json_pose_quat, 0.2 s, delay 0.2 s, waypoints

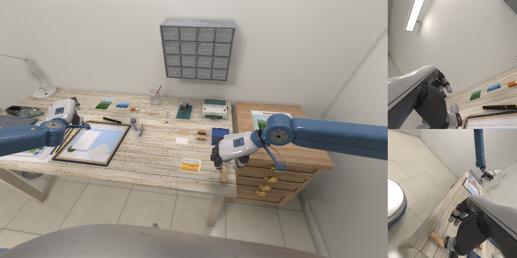R 528 -89 895, 13 0 -99, -6 100 -1, 42, tips 21 35 176, 30 98 178, 6 98 178, -18 99 172, -39 102 155. L 732 721 940, 59 30 -75, -67 -34 -66, 18, tips 24 -39 155, 24 -95 156, 9 -62 105, -14 -57 94, -30 -55 85. Camera 138 13 1496, 70 9 -70, 13 -99 0
{"right": {"position": [0.528, -0.089, 0.895], "rotation": [0.066, -0.031, 0.997, -0.004], "gripper": 0.042, "thumb": [0.021, 0.035, 0.176], "index": [0.030, 0.098, 0.178], "middle": [0.006, 0.098, 0.178], "ring": [-0.018, 0.099, 0.172], "little": [-0.039, 0.102, 0.155]}, "left": {"position": [0.732, 0.721, 0.940], "rotation": [0.303, -0.796, 0.490, -0.185], "gripper": 0.018, "thumb": [0.024, -0.039, 0.155], "index": [0.024, -0.095, 0.156], "middle": [0.009, -0.062, 0.105], "ring": [-0.014, -0.057, 0.094], "little": [-0.030, -0.055, 0.085]}}

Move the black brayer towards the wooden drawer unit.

{"done": true}
